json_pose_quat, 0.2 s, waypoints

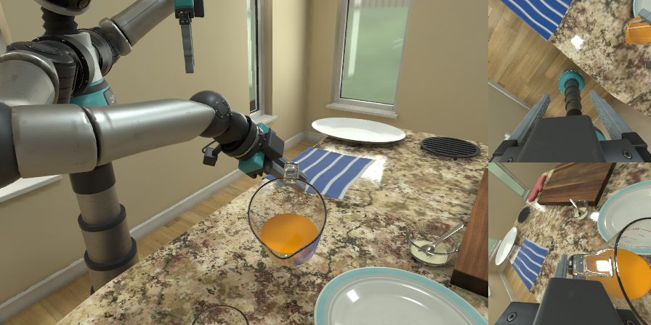R 458 -262 185, 69 24 -68, -28 -78 -56, 10. L 269 4 365, 0 0 -100, 0 -100 0, 80. Camera 299 -811 488, 9 90 -42, 99 -12 -3
{"right": {"position": [0.458, -0.262, 0.185], "rotation": [0.224, -0.885, 0.242, -0.330], "gripper": 0.010}, "left": {"position": [0.269, 0.004, 0.365], "rotation": [0.000, 1.000, 0.001, 0.000], "gripper": 0.080}}

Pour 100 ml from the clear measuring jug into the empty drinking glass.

{"right": {"position": [0.446, -0.284, 0.190], "rotation": [0.243, -0.864, 0.280, -0.341], "gripper": 0.000}, "left": {"position": [0.268, 0.004, 0.366]}}
